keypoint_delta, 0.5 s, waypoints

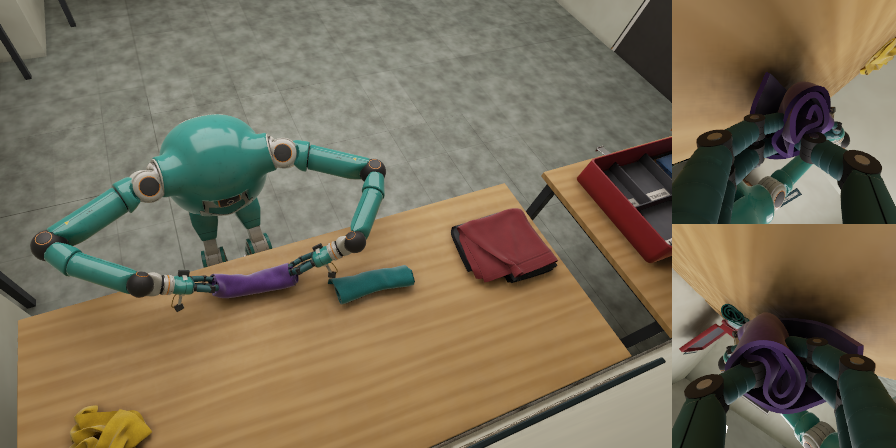R -267 1272 586, 85 46 24, -51 64 57, 3, tips 0 -12 144, 12 8 145, -12 9 145. L -43 1272 648, -85 46 -24, -14 -64 -75, 0, tips 0 11 143, 12 -5 144, -12 -6 145. Base. Camera 2130, 7 83 55, 100 -8 0

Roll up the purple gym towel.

R555497524497504502501498497t500524486i500482491m500481491 L555497529500501500500501500t500478487i500516492m500518490 B501500500
